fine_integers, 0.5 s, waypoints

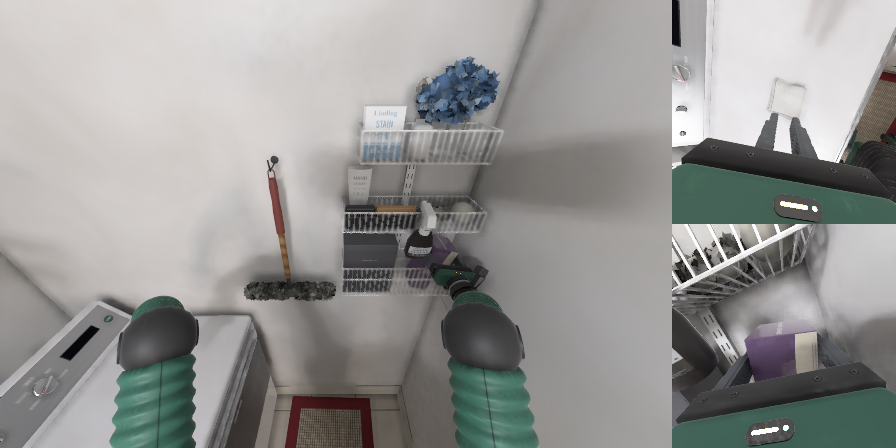R 729 -358 1357, 100 1 0, 1 -99 -16, 89. L 461 545 1104, 0 35 -94, 1 -94 -35, 22. Base. Head 0 33. Camera 125 0 1864, 84 0 -55, 0 -100 0
72889,-35839,135676,-21331,1702,-21321,8907,46076,54476,110425,-27872,-77,-50,2241,0,0,0,-15,5759

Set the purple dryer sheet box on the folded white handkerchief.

72712,-36588,137492,-19177,5123,-19372,8190,46048,54498,110425,-27878,-78,-54,2241,-3,-1,-1,-20,5758
